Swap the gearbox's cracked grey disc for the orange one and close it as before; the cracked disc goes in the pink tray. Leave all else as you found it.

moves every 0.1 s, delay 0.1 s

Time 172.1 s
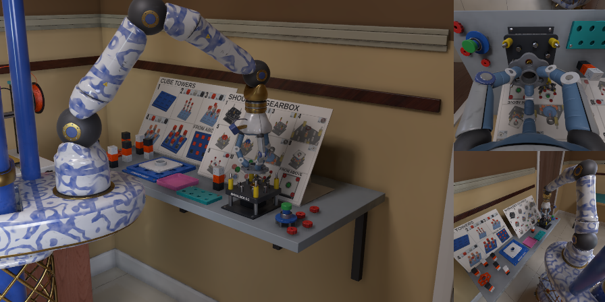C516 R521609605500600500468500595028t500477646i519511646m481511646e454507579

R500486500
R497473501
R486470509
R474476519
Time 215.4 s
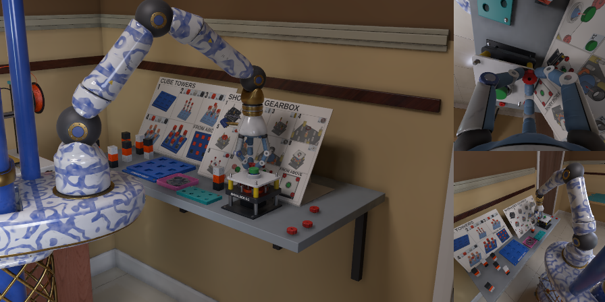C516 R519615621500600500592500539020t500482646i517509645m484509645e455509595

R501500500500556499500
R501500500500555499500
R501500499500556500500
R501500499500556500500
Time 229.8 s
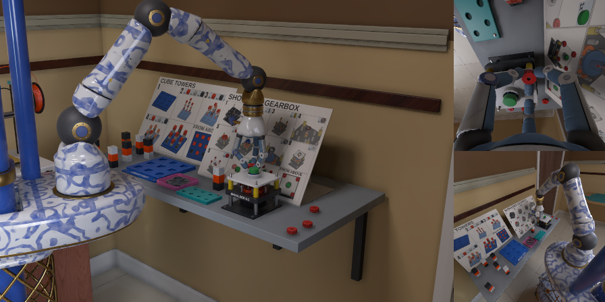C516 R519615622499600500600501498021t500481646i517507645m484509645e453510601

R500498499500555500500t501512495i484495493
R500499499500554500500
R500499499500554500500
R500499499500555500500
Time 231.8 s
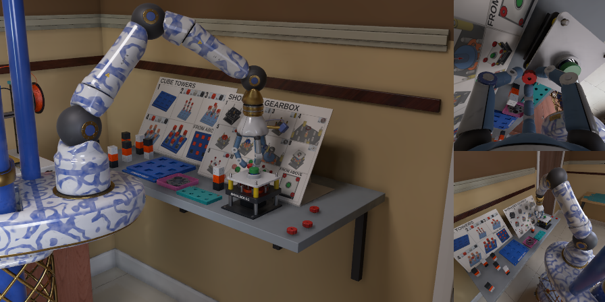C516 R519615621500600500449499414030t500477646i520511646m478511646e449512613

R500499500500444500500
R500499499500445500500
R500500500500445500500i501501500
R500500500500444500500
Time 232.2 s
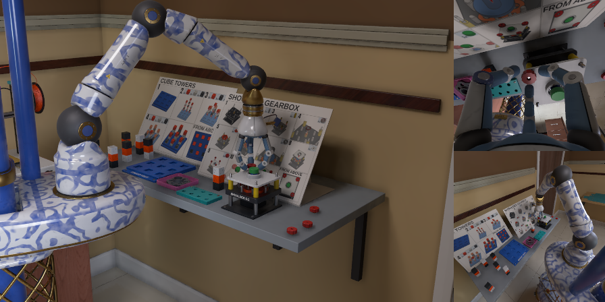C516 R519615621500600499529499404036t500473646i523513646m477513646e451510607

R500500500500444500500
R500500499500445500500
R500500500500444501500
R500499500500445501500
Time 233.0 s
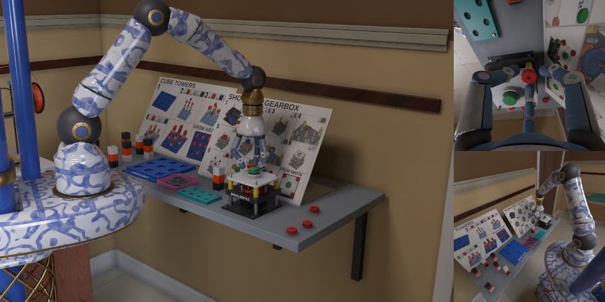C516 R519615621500600500593500538037t500473646i523514646m477513646e454509597

R500499500500445500500
R500500500499445501500
R500500500499445501500
R500500500500444500500
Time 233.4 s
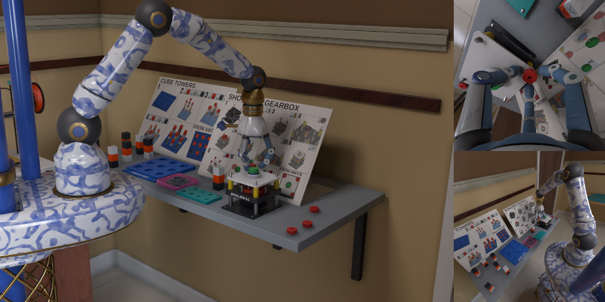C516 R519615621500600499535501594037t500473646i523514646m477513646e456510592

R500500500500444500500
R500500500500445500500
R500500500500445500500
R500500500500445500500
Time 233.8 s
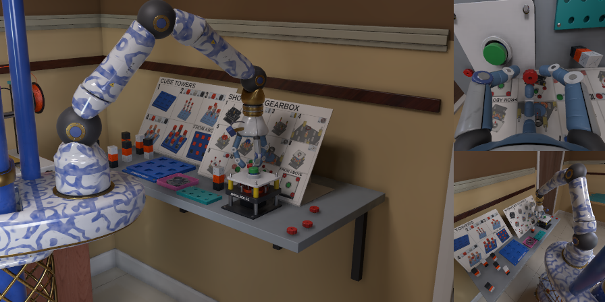C516 R519615621500600500455500589037t500473646i523514646m477513646e458511587

R500500500500444500500
R500500500500444500500t500502500i498499500m501499500
R499500500500445500500t500501500m502499500
R499500500499444500500t500505499i493496498m507496498
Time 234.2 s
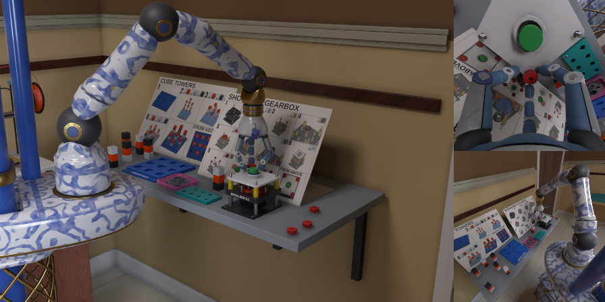C516 R519615622500600500404500527036t500474646i523513646m478513646e461512581

R500500500499444500500t500503500i497498500m503499500
R500500500500449501500t500504501i497498501m503498501e508508483
R500500499500468501500t500503501i498499501m501499501
R500500499500488500500t500504501i497498501m498501501
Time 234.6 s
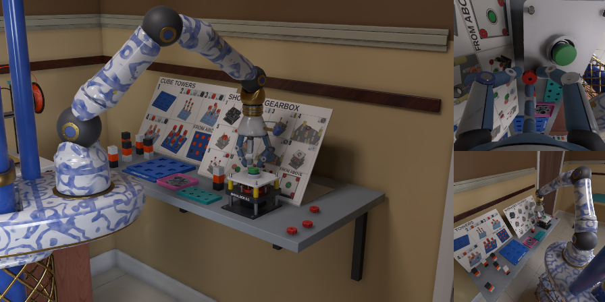C516 R519615622500600500412500452028t500478646i519511646m481511646e464515575

Rt500501499i499499499m502499499
Rt500504498i494496497m507496497
R500500500500504500500t500505497i494496496m508495496
R500500501500522500500
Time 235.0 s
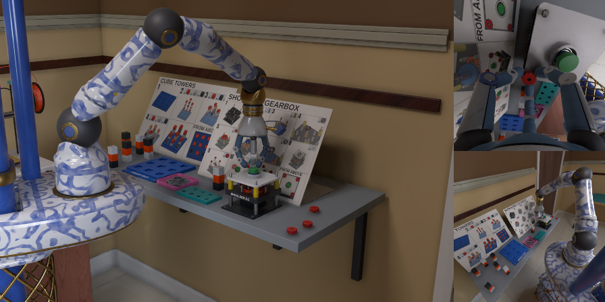C516 R519615621500600500414500449023t500480646i516509646m482510646e464515575

R500499500501542500500t500506498i493496497m509495497
R500499500501552499500t500507497i491496496m509493496
R500499500500553499500t500508497i489495495m511492495
R500499500500553500500t500509496i487494494m512491493
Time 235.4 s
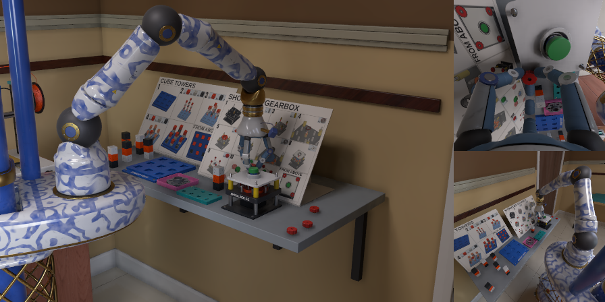C516 R519615621500600500400500507022t500481646i516508645m483511646e461512580

R501499500500553500500t500510495i486494493m514490492
R501499500500553500500t500511495i485493492
R501499500500553500500m514489492
R501499500500553500500
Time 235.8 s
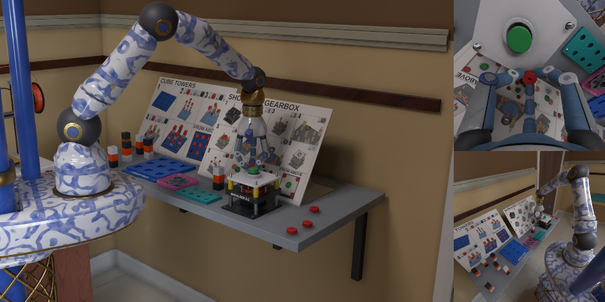C516 R519616621500600500435500576021t500482645i516509645m484510646e459511586

R501499500500553500500t500510496
R501499500500553500500
R501499500500553500500
R501499500500553499500
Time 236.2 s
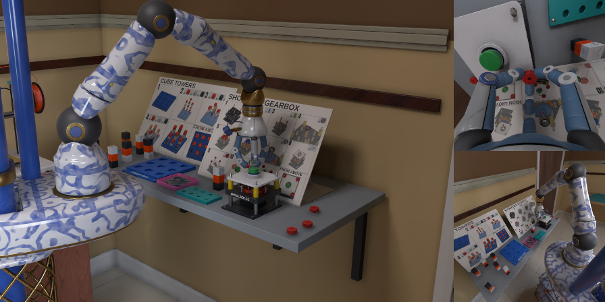C516 R519616622499600500507500600021t500482646i516508645m484510646e457510591

R501499500500553499500
R501499499500553500500t500511495i484494493m513490493
R501499499500553500500
R501499499500553500500
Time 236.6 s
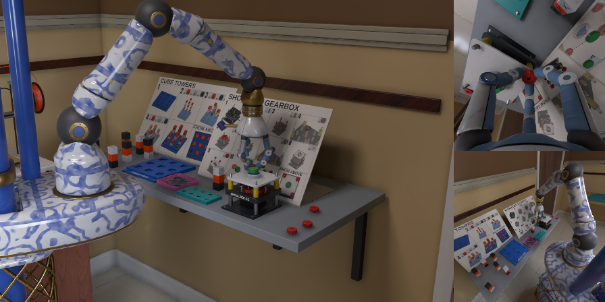C516 R519616622500600500576500565021t500481646i516508645m484509646e455509596

R501499499500553500500
R501499499500553500500
R501499499500553499500
R500499499500553499500
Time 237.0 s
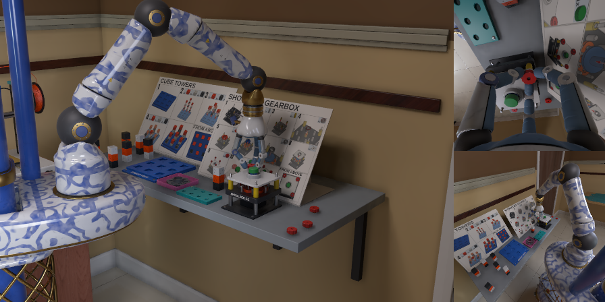C516 R519616622500600500600500492020t500481646i516508646m483509646e453510601

R500499499500552500500
R500499499500553500500
R500499499500553500500
R500499499500553500500
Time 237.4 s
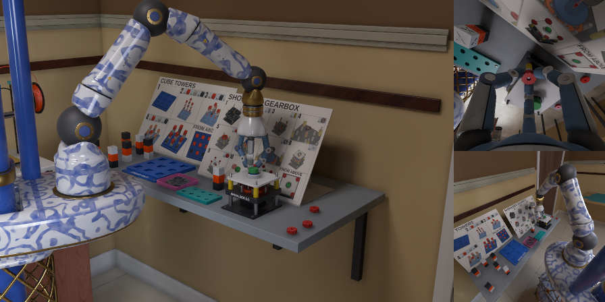C516 R519616621500600500565500424020t500481646i515508646m483509646e452510606

R500499499500553500500
R500499500500553500500
R500499500500553500500
R499499500500552500500
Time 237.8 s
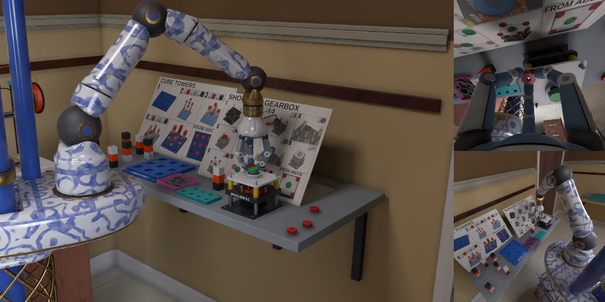C516 R519616621500600500492500400020t500481646i515508646m483509646e450511611

R499499500500553500500i487494492m515491491
R500499500500553500500
R500499500500553500500
R500499500500553500500
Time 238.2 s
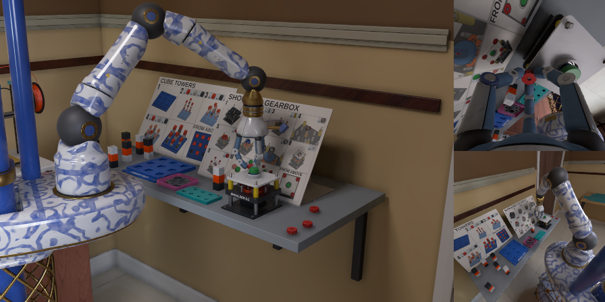C516 R519616621500600500424500435021t500482646i515508645m483510646e448513616

R500499500500549500500
R500499500499531500500t501507497i489499496m508490495e496506514
R500499500499512500500m507488495
Ri486502495m507486494
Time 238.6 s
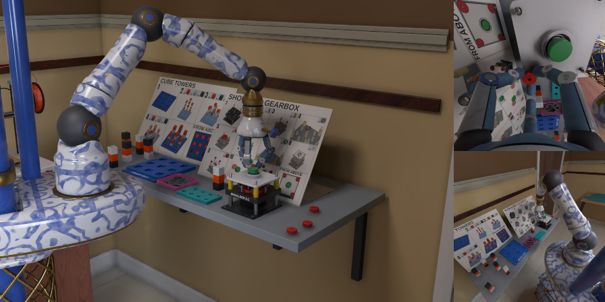C516 R519616621500600500401500487021t500482646i517506645m485513646e447515621

R500499500t501508496i484501494m509485493
Rt501510495i482500492m511484491
Rt501510495i481500492m512484491
Rt500505498i491499497m507494496
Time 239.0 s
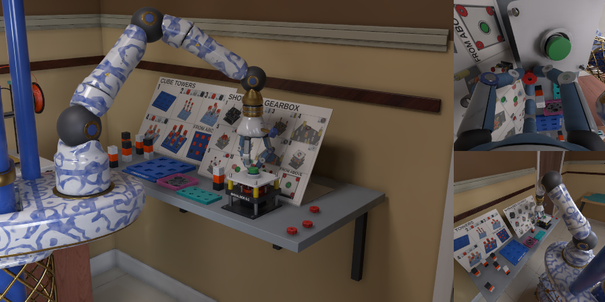C516 R519616621500600500401500487020t500482645i517506646m483509646e447515621

R500498500t500499500i500499500m501502500e499501503
Rt500498500i501500500m500503500e498502504
Rt500498500i501501500
Rt500498500i501502500m499502500
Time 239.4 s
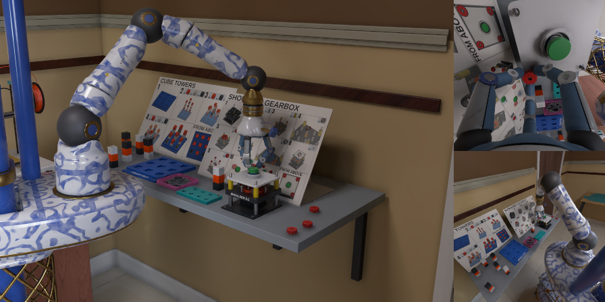C516 R519615621500600500401500487025t500480646i519506646m482512646e447516623

Rt500497500i502502500m498502500
Rt500493501i505505500m494503500
Ri504506500m495501500
Rm496500500
R500499500t500498500
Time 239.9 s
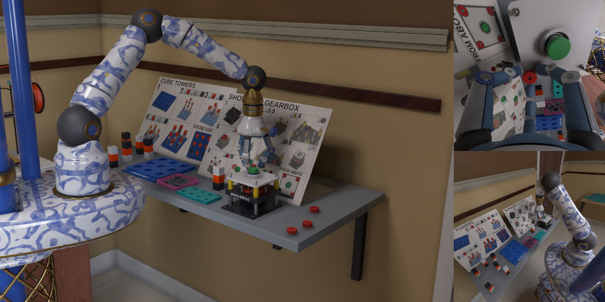C516 R519615621500600500401500487036t500474647i523511646m478515646e447516622

R500491500500498500500i501502500m499500500
R500482498500494500500t500499500m499500500
R504476488500478500500
R509475477500460500500
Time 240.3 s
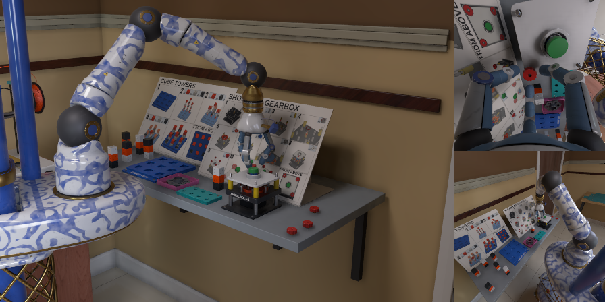C516 R519610620500600500402500479039t500473647i524514646m476514647e446513619

R513480466500450500500
R515487461500448500500
R516492458500446500500
R516497458500446500500
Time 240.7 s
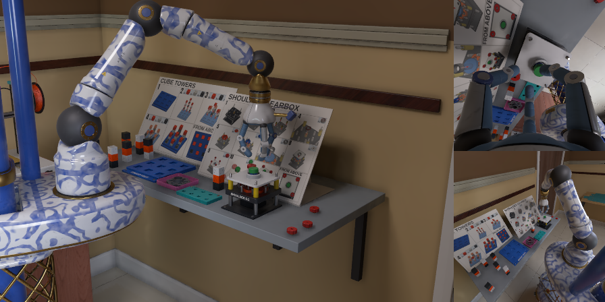C516 R525603606500600500441500419039t500472647i524514646m476514647e451510607

R516501458500446500500
R517504457499446500500
R517508458499446500500
R516512459500446500500
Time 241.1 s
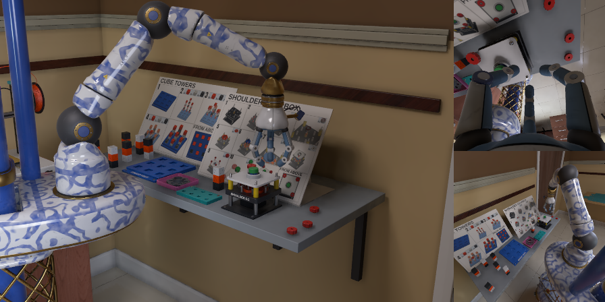C516 R533604588500600500518500402039t500472647i524514646m476514647e459512596

R515516461500446500500
R514520462500446499500
R513525465500446499500
R512529469500446500500
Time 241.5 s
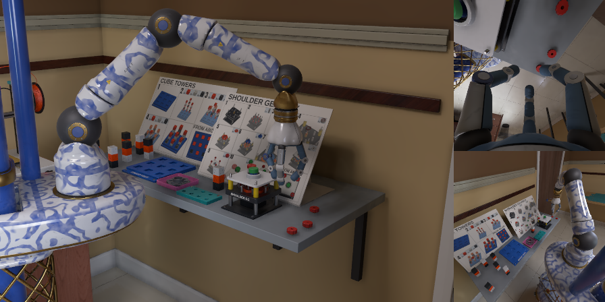C516 R539611572500600500583500444039t500472647i524514646m476514647e467518584

R510534476500446500500
R507537482500449499500
R504531489500459499500
R502522495500472500500
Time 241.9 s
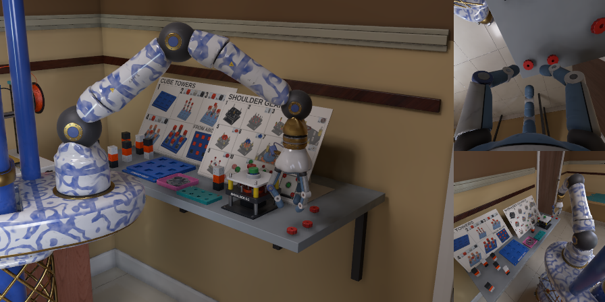C516 R543626562500600500599500517039t500472647i524514646m476514647e473525575

R500513499500483500500
R500507499500491499500
R500503500500496499500
hold
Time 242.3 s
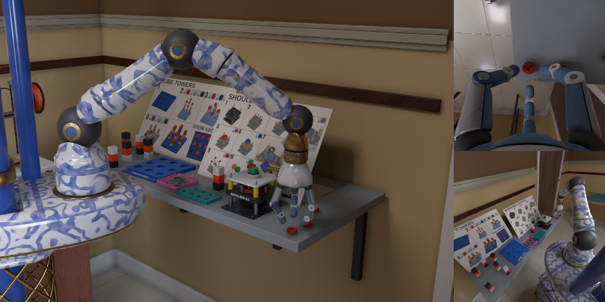C516 R544631561500600500592500539039t500472647i524514646m476514647e474527573

hold
hold
R499507500
R498515500t500503500i498499500m502498500
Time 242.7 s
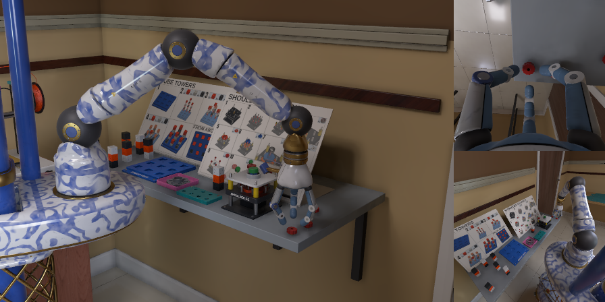C516 R544632561500600500592500539039t500472647i524514646m476514647e475528573

R499516500499500501500t500502499m503498499
R499511500t500506498i493496498m508495497
R500507500500500500500t500504500i497498500m503498500
R500505500i497498501m503499501
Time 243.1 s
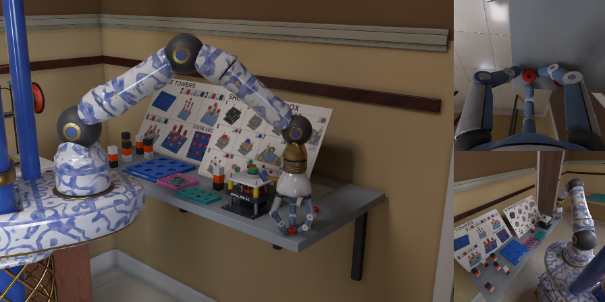C516 R543638561499600500592501539028t500477645i520511645m481511645e477530573

Rt500502501i498499501m501500501
Rt500504501i497498501m503498501
Rt500504500i496497500m504498500
Rt500502499i497498499m503498499
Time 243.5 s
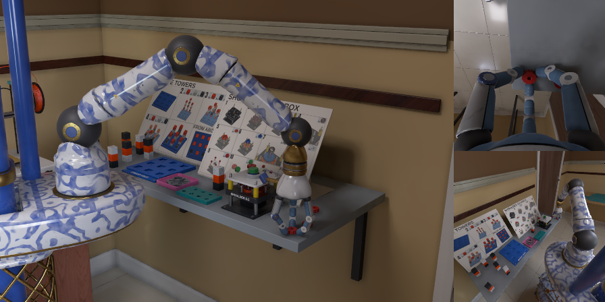C516 R543638561500600500592500539024t500480647i518510647m483510647e477530573

Rt500506496i491495495m509495495
R500499500t500511495i485492492m514491492
R500496500500498500500t500512494i484491491m515491491
R499487500500490500500i485492492m514492492
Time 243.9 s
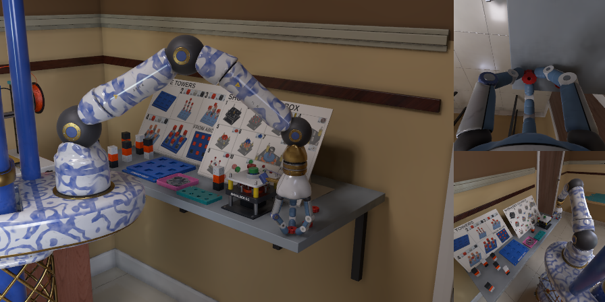C516 R543638561500600500591500540020t500482646i516509646m484509646e476530573

R498478501500478500500t500511495
R495468505500463500500
R491461510500451500500
R486461516500446500500
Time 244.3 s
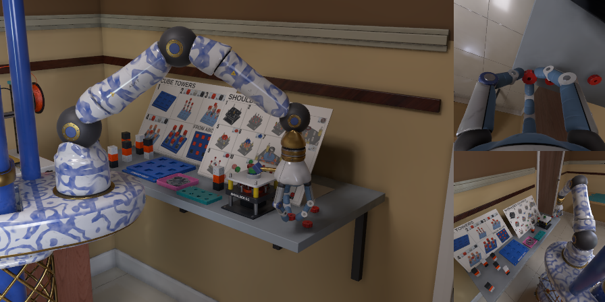C516 R541625564500600500560500580020t500482645i516509646m484509645e470522570

R481465521500445501500
R478471525500446501500
R475476528500446501500
R473480529500445501500
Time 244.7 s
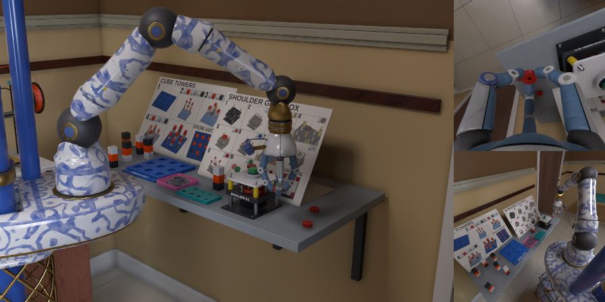C516 R532612574501600500484500599020t500482645i516509646m484509645e459512570

R472484531500445501500
R472488532500445501500
R471492533500445501500
R470495534500445501500
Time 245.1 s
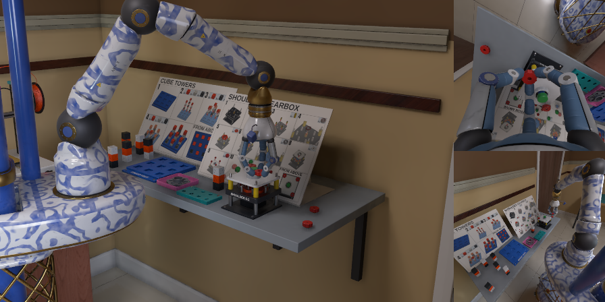C516 R519607587501600500416501555020t500482645i516509646m484509645e449505571

R470498533500446501500
R471502532500447501500
R474505529500451501500
R482507522500463501500e499500496
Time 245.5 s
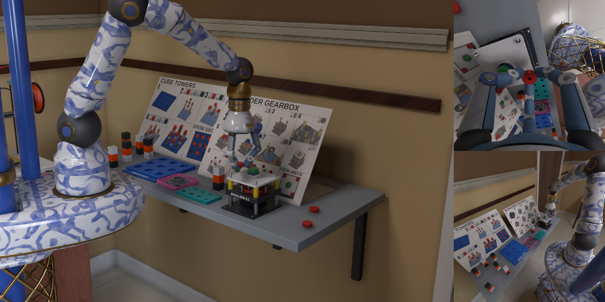C516 R507607601501600499402500480020t500482645i516509646m484509645e443501572

R489508513501475501500e505503489
R496507505501488501500i485492492m513491493e507504488
R499506501e506504492
R500503500
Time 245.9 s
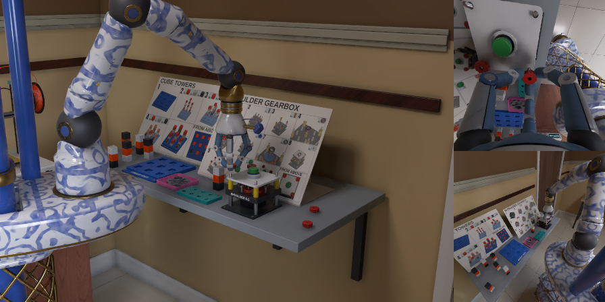C516 R504610604500600500409500458020t500482645i516509646m484509645e446503569

hold
hold
R500504500
R499508501e506504495
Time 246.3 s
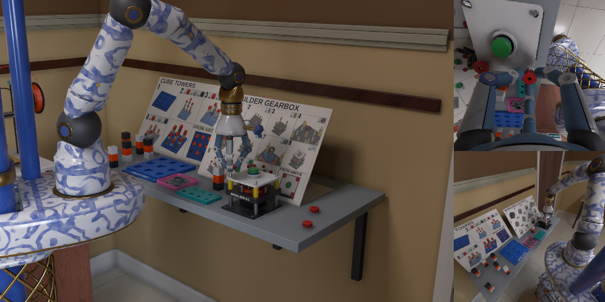C516 R504611604500600500409500459020t500482645i516509646m484509645e446503569

R499510501e507505493
R500509500e507505493
R500507500e506504494
R500504500e504503495
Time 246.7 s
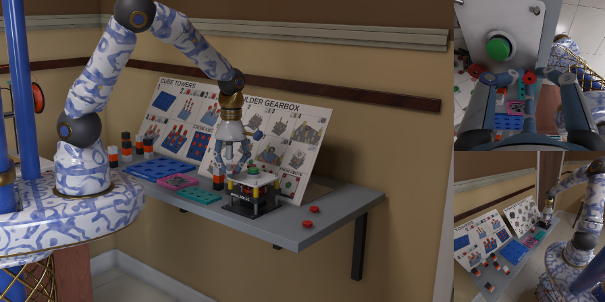C516 R504615604500600500409500459020t500482645i516509646m484509645e449505566

hold
hold
R500502500500522500500
R500502500500545500500
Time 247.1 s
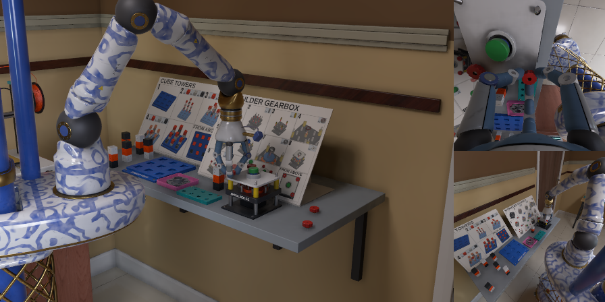C516 R504615604500600500405500470020t500482645i516509646m484509645e449505566

R500502500500554500500
R500502500500556500500
R500501500500556500500
R500501500500556500500
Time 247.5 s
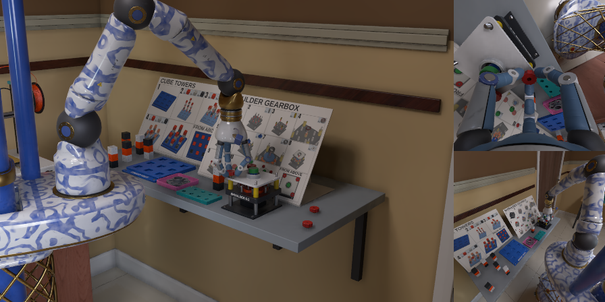C516 R504615604500600500412500548020t500482645i516509646m484509645e447503572

R500501500500556500500
R500501500500556500500
R500501500500556500500
R500501500500556500500
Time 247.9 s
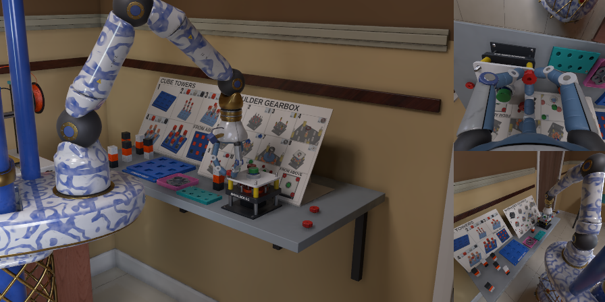C516 R504615604500600500475500597020t500482645i516509646m484509645e445502578

R500501500500556500500
R500501500500556500500
R500501499500556500500
R500501500500556500500
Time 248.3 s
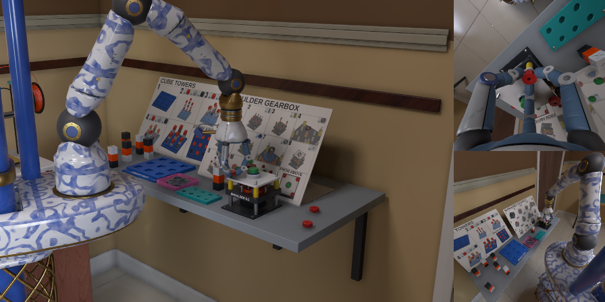C516 R504615604500600500553500585020t500482645i516509646m484509645e444501582

R500501500500556500500
R500501500500556500500
R500501500500556500500
R500500500500556499500
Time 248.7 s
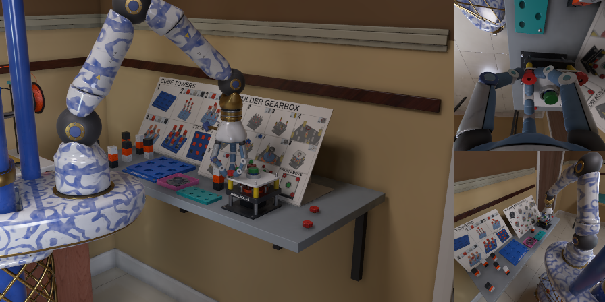C516 R504615604499600500598501518020t500482645i516509646m484509645e443501586

R500500500500556499500
R500501500501556500500
R500501500501555500500
R500500500500555500500
